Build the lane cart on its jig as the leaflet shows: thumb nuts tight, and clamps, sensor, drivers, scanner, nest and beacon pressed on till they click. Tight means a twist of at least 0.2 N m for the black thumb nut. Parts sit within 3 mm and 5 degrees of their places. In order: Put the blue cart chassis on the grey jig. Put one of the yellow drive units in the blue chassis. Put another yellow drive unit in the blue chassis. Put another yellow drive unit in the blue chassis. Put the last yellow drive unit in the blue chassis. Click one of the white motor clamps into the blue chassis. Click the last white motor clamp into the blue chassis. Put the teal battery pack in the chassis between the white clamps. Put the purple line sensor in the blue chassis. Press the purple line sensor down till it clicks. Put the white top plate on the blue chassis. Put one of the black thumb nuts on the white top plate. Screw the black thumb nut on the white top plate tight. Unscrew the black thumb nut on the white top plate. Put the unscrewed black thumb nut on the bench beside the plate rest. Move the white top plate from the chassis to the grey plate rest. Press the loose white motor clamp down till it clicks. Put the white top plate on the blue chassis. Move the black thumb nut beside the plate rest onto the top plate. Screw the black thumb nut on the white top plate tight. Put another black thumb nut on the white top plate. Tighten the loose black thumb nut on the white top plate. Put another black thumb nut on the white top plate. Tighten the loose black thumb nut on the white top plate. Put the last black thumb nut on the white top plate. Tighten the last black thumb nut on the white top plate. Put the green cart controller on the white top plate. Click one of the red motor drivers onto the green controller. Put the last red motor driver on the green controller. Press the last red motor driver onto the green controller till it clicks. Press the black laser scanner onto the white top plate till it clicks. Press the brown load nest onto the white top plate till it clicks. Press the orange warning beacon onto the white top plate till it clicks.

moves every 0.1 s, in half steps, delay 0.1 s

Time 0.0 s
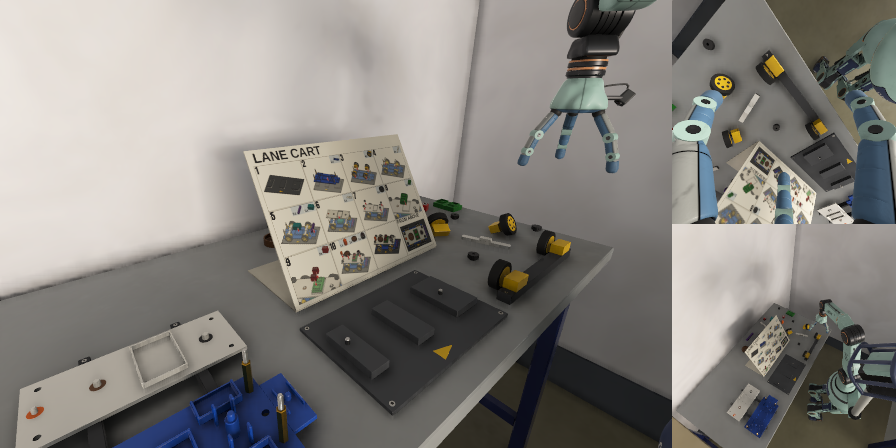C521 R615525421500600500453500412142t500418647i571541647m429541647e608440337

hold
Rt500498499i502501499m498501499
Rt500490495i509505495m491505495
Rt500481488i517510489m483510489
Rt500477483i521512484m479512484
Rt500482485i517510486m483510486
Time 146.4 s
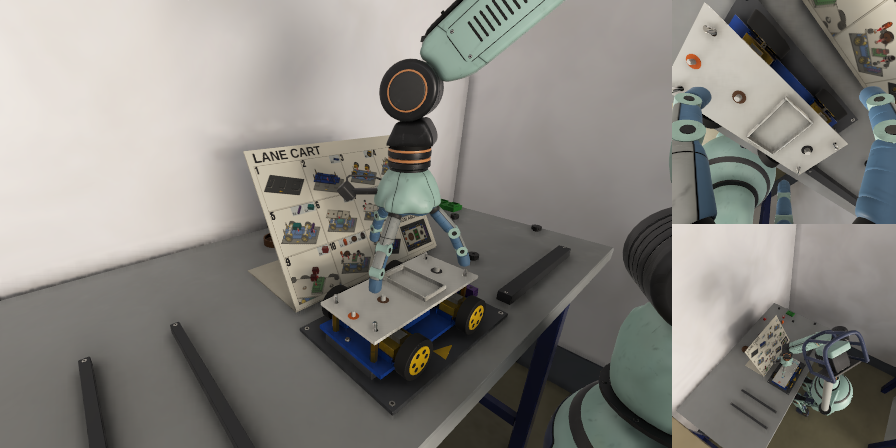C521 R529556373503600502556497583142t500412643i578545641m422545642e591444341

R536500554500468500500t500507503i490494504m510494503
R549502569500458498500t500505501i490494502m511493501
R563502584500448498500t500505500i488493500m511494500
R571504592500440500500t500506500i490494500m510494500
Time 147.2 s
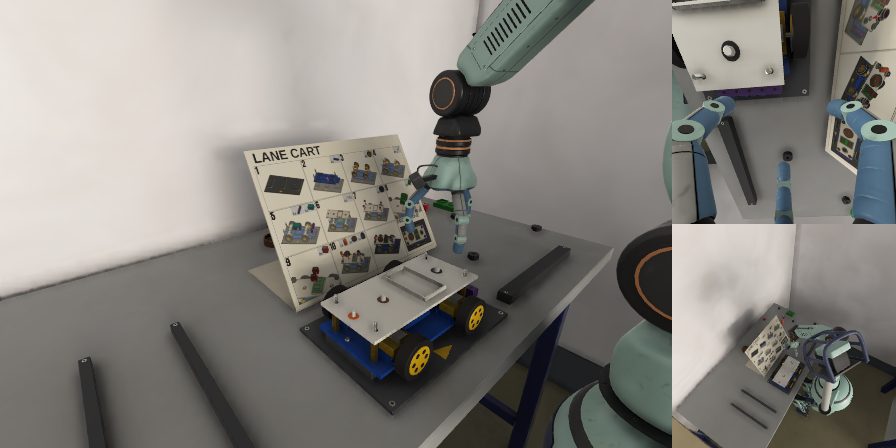C521 R555557407500600500484500599107t500433647i552530647m450529647e587445342

R594516580500436498500t500508500i490494500m510494500
R587520573500438498500t500509500i490494500m511494500
R574530558502446498500t500509500i490494500m511494500
R549538539502458500500t500510500i490494500m511494500
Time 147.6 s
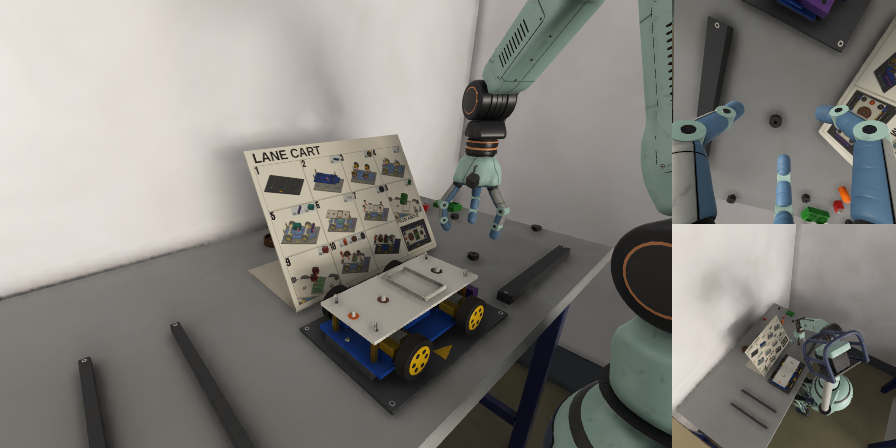C521 R575561423500600500441500581081t500444647i540523647m462522647e584447352

R526534522500472498500t500510500i489494500m511494500
R508524510500486498500t500511500i489494500m506497500
R500512502502494498500t500512500i495497500m505497500
Rt500512500i495497500m503498500
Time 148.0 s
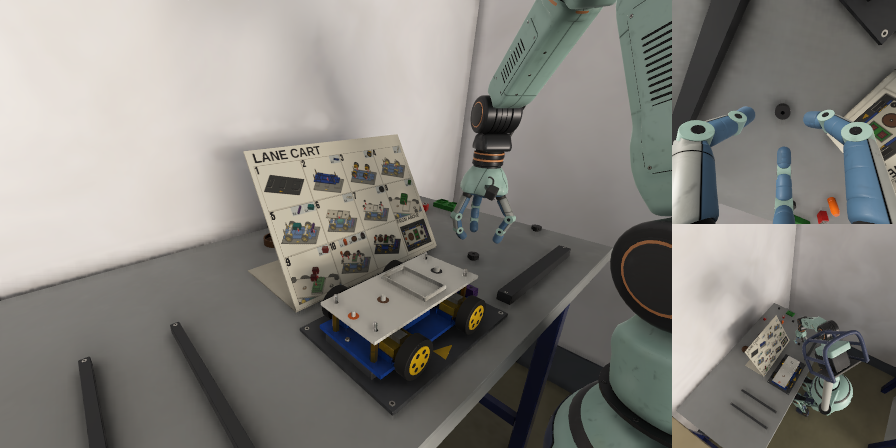C521 R580567427500600500428500569055t500457647i528516647m473516647e584449360

Rt500513500
Rt500505499i492496498m507496498
Rt500515494i479488490m520488490
Rt500506498i494497498m506497498
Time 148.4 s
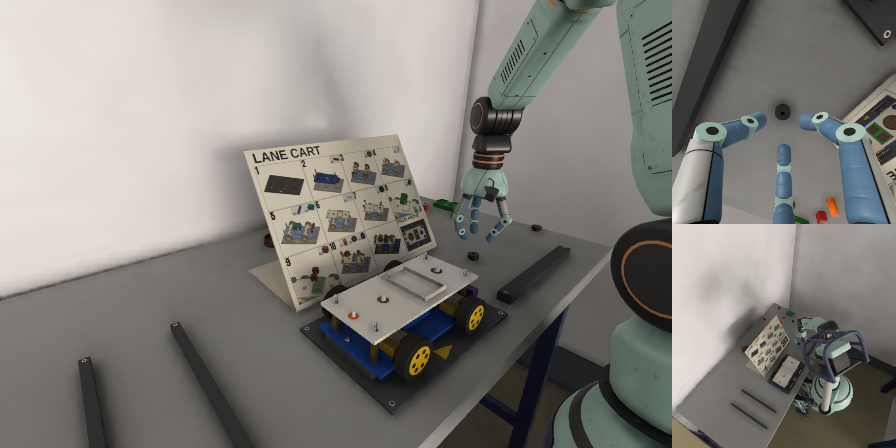C521 R580567427500600500427500569038t500469646i522513646m479512646e584449360

Rt500501501i506504502m493504502
Rt500495503i512507505m488507505
R500504500
R500522498
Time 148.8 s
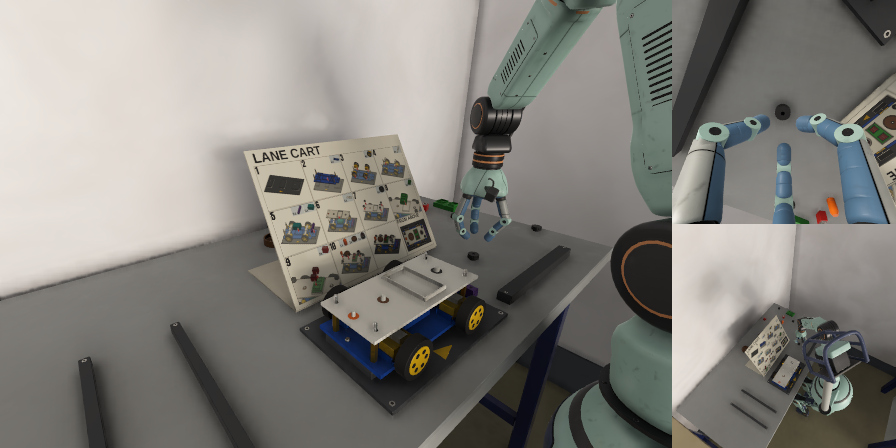C521 R580567427500600501428500569037t500473646i522513646m478513646e584449360

R501540496498500502500
R501546496
R500544498
R500532498
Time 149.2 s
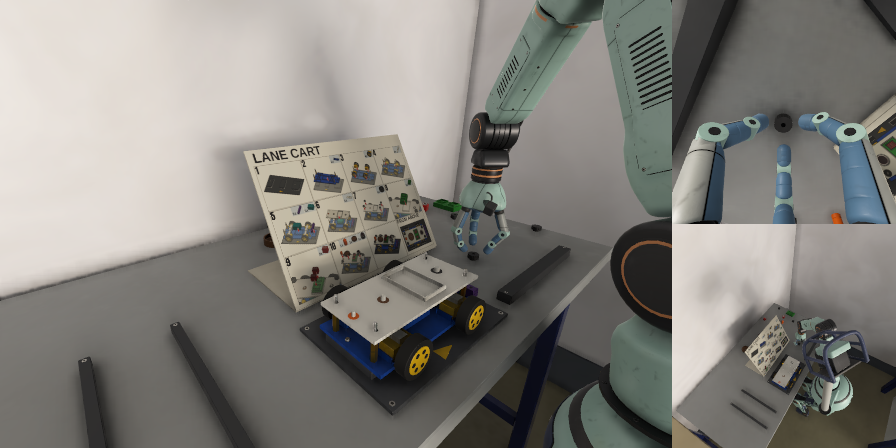C521 R580576426500600499428500569039t500472646i524514646m476514646e583451365

R500520498
R500510500
hold
hold
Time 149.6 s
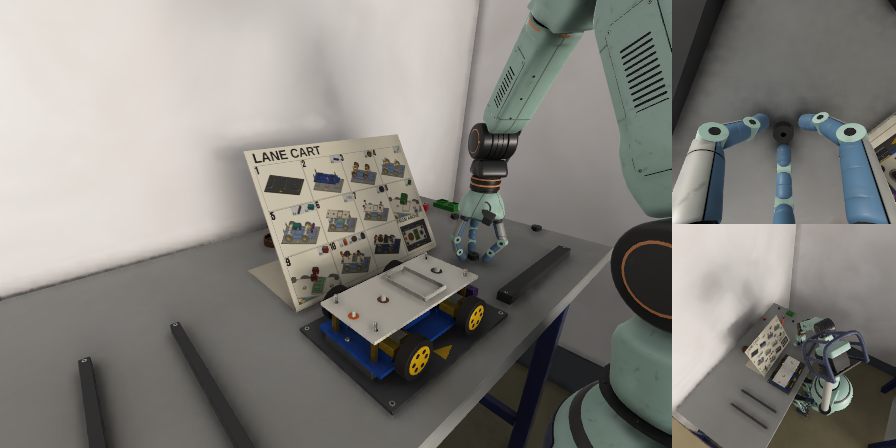C521 R580580426500600499427500569039t500472646i524514646m476514646e583453368

hold
Rt500505500i496498500m504498500
hold
Rt500505500i496498500
Rt500505500i496497500m504498500
Rt500505500i496497500m504498500
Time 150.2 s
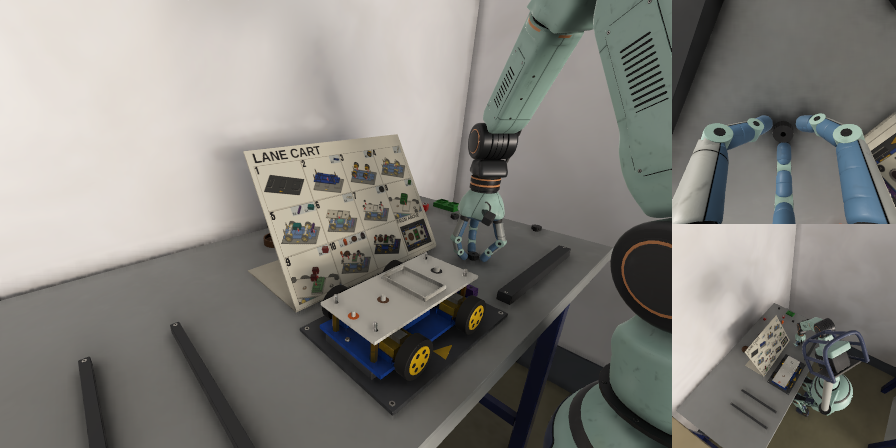C521 R580580426500600499428500569031t500477646i520512646m479512646e583453368

Rt500505500i496497500m504498500
Rt500505500i496498500m504498500
Rt500505500i496498500m504497500
Rt500502499i497498499m503498499
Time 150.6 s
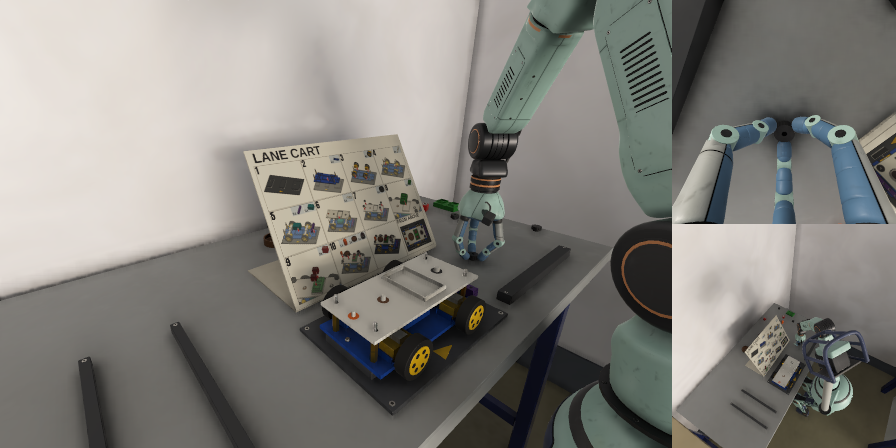C521 R580580426500600499428500569022t500482647i517510647m483510647e583453368

Rt500506497i492495496m508495496
Rt500510494i487492492m513492492
Ri487492492
R498488498500492500500t500510495i487493493
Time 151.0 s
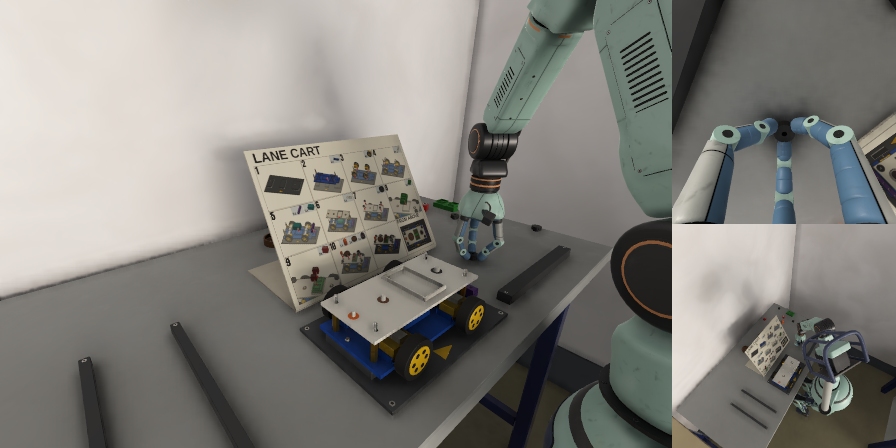C521 R580580426500600499428500569019t500483646i515508646m484510646e583453368

R497466495500476500500
R487442483500454500500
R473424464500432500500
R456424444500416500500
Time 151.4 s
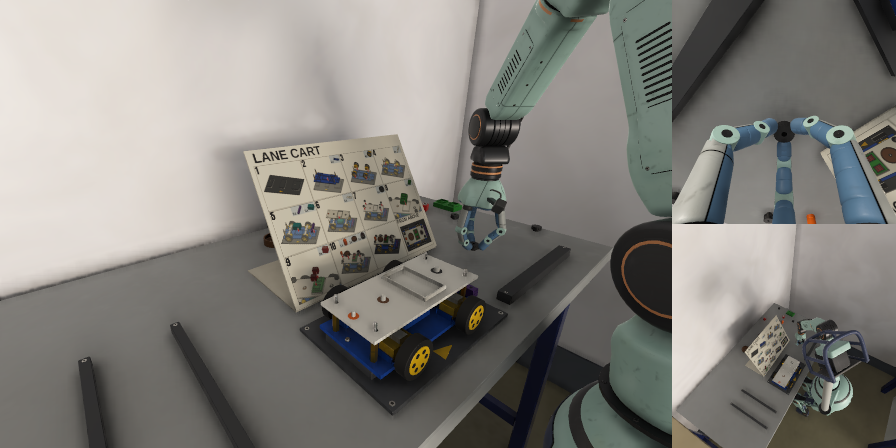C521 R578570424500600500412500548019t500483646i515509646m484509646e583450362

R446436432500410500500
R438444422500406500500
R437450418498406502500
R435452416498406502500
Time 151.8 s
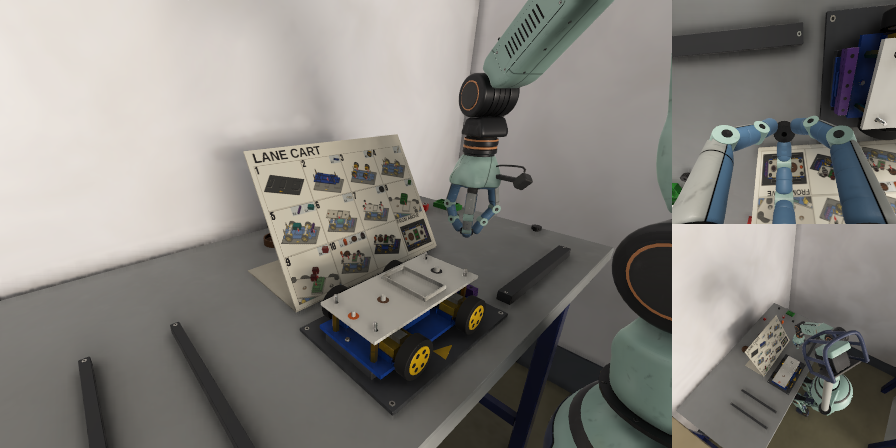C521 R566557408500600501402500482019t500483646i515509646m484509646e586445342

R434458415498406502500
R432464413498404502500
R432468415498406502500
R432474413498406500500
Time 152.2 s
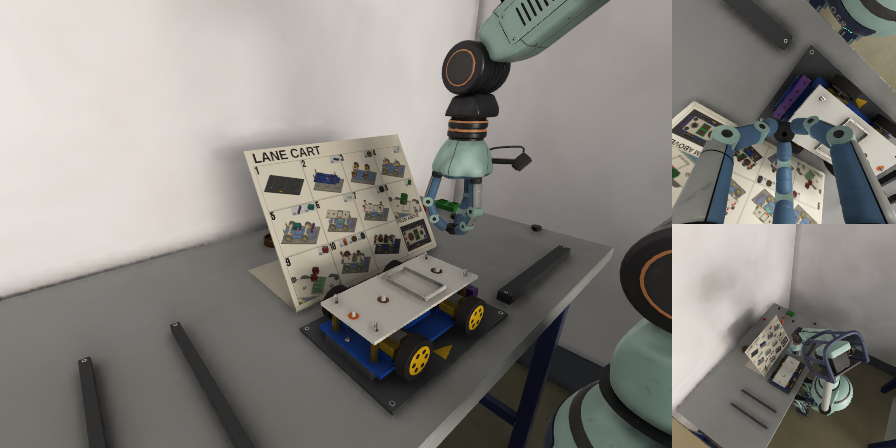C521 R551548389500600501438501422019t500483646i515509646m484509646e596443329

R430482412498406502500
R430490412498408502500
R429494408498406502500
R427502406496404501500
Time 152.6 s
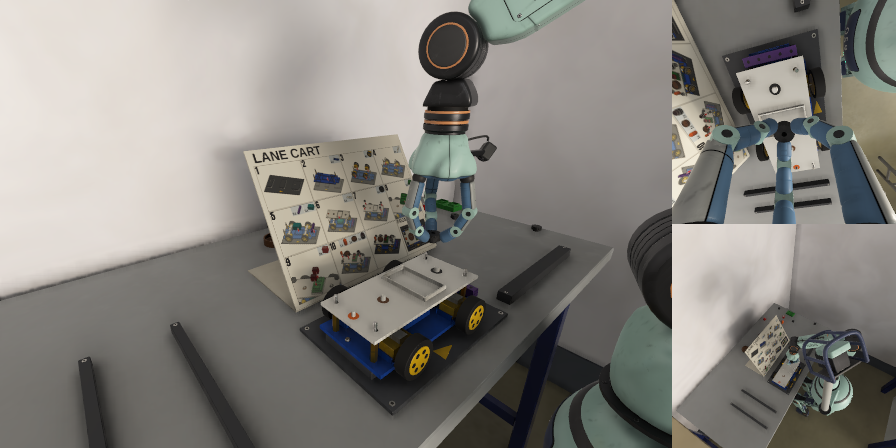C521 R537544370500600501504501400019t500483646i515509646m484509646e605444331

R427508408496406501500
R428514410498408502500
R430520410498406502500
R442526425498416502500
